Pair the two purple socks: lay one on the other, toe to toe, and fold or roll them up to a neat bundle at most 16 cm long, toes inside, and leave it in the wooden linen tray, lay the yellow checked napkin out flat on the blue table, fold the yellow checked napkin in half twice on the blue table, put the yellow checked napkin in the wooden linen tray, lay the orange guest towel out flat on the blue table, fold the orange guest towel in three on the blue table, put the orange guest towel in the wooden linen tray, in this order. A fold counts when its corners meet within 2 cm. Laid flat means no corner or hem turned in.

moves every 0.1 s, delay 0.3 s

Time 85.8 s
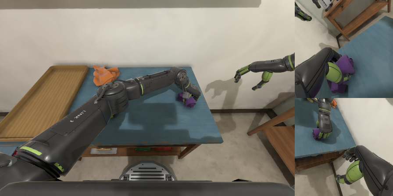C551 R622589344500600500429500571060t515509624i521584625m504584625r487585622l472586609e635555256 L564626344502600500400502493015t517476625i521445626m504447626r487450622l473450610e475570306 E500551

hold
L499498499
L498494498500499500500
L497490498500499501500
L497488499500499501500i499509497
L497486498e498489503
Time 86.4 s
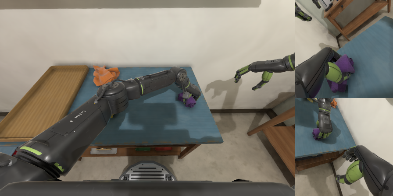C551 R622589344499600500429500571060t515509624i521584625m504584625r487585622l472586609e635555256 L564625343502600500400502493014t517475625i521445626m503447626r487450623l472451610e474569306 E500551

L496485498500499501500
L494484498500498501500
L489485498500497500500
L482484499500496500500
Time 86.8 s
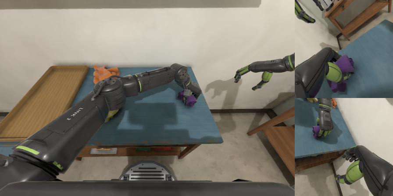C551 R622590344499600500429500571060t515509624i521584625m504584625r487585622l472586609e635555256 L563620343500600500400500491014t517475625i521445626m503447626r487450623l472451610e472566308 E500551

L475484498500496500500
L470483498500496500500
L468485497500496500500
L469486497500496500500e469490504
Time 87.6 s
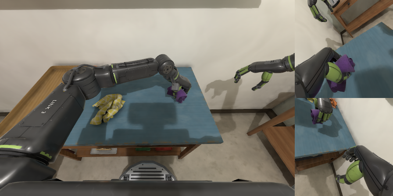C551 R622590344499600500429500571060t515509624i521584625m504584625r487585622l472586609e635555256 L543608342501600501402501480014t516475625i520445626m503447626r487450623l472451610e449559313 E500551

hold
L499499499
hold
hold
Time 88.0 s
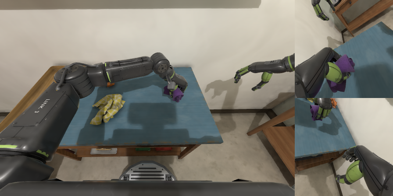C551 R622590344499600500429500571060t515509624i521584625m504584625r487585622l472586609e635555256 L542608342500600500402500479014t516475625i520445626m503447626r487450623l472451610e446558313 E500551

hold
L489496498500496500500
L477494496500493500500
L468492496500491500500
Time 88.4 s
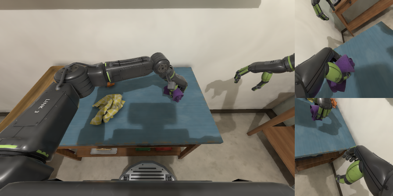C551 R622590344500600500429500571060t515509624i521584625m504584625r487585622l472586609e635555256 L541608342500600500402500479014t516475625i520445626m503447626r487450623l472451610e446558313 E500551

L464492496500491500500e467491496
L461491496500491500500
L459490495500491500500
L456489495500491500500
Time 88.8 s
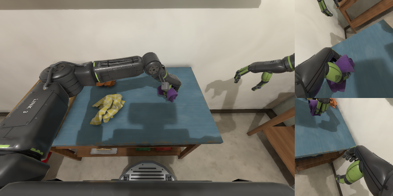C551 R622590344500600500429500571060t515509624i521584625m504584625r487585622l472586609e635555256 L527605340500600501406500466013t515475625i520445626m503447626r487450623l472451610e434555312 E500551

L454490494499491500500e460492485
R498499499 L453491494499491500500
R497499498 L453492493500491500500
R495499498 L453493494500491501500
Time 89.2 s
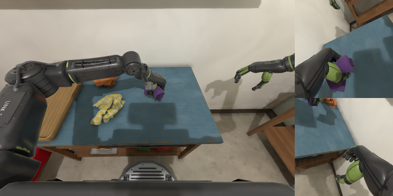C551 R622589344499600500429500571060t515509624i521584625m504584625r487585622l472586609e635555256 L511601338500600501411501455013t515475625i520445626m503447626r487450623l472451610e416552306 E500551

R493500498 L454496494499491501500
R490500499e501497498 L455498494499491500500e467496473
R489500499 L455499494500491500500
R487500498 L455499494500491500500
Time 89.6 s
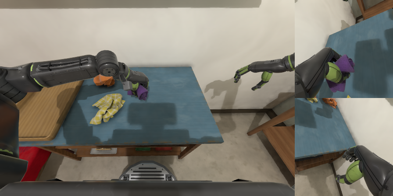C551 R620589344500600500429500571060t515509624i521584625m504584625r487585622l472586609e635555256 L491598336500600500418500443013t515475625i520446626m503447626r487450623l472451610e399550296 E500551

R486500498 L454499493500491500500
R484500498 L453499493499491501500m501506498
R483501498 L453499493499491501500
R482502498 L452500493500491500500e478497461
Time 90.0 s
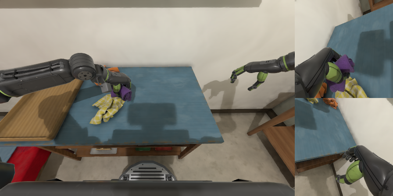C551 R614589343500600500429500571060t515509624i521584625m504584625r487585622l472586609e636554255 L469597333501600501427501432013t514475625i520446626m503447626r487450623l472451610e386550282 E500551

R481501498 L452500492500491500500t502480495i500510496m500507497
R481500498 L452499492500491500500
R481501498 L453500492500491500500
R480501498 L453500493500491501500i499509497r501504498
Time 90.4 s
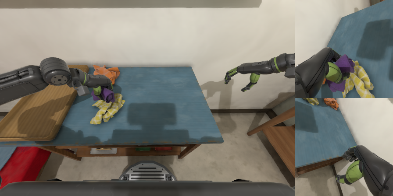C551 R608591343500600500429500571060t515509624i521584625m504584625r487585622l472586609e636554255 L452598331500600500436501423013t514475625i521446626m504447626r487450623l472451610e376549264 E500551

R480501498 L453499494499491501500
R480502498 L454499494499491500500
R480502498 L454500494500491500500
R480502499 L453500493500491500500
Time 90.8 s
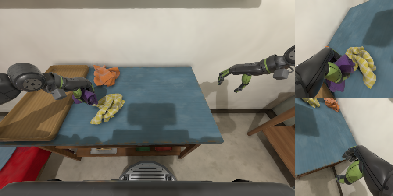C551 R599592342500600500429500571060t515509624i521584625m504584625r487585622l472586609e636555256 L429598327500600500448500415013t514475625i521446626m503447626r487450623l472451610e371549248 E500551

R481501499 L451500493500491500500
R482501499 L449501493500492501500
R483501499 L447502493500492501500
R485501499 L445503492500491500500
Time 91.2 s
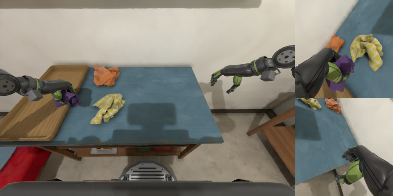C551 R591593342500600500429500571060t515509624i521584625m504584625r487585622l472586609e635556258 L411598325501600500458500409013t513475625i521446626m503447626r487450623l472451610e370548234 E500551

R486501499 L445504492500491500500
R487500499e499502502 L447505492500491501500e502502486
R489500499 L449505492500491501500
R490500499 L452505493500492500500
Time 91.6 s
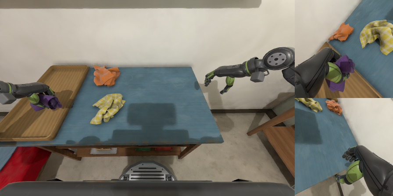C551 R584594342500600500429500571060t515509624i521584625m504584625r487585622l472586609e635556260 L387600322500600500469500405013t513475624i521446626m503447626r487450623l472451610e371547225 E500551

R492501499 L455507493500492500500
L461507494500491501500
L466507494500491501500
L474508495500492501500
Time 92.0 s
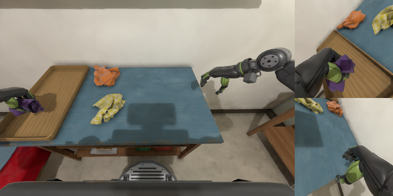C551 R580594341500600500429500571060t515509624i521584625m504584625r487585622l472586609e634557261 L364604318500600500483501401013t513475624i521446626m503447626r487450623l472451610e372548222 E500551

L481509496500492500500
L488511497500494500500
L492513498500496500500
L494517498
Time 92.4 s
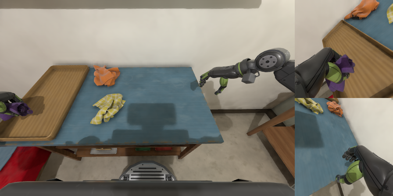C551 R580594341500600500429500571060t515509624i521584625m504584625r487585622l472586609e634557261 L354607316500600500493500400013t513474624i521446626m503448626r487450623l472451610e372548221 E500551

L495520499500498501500
L496521499500498501500
L496521498500498500500
L497517499500498500500
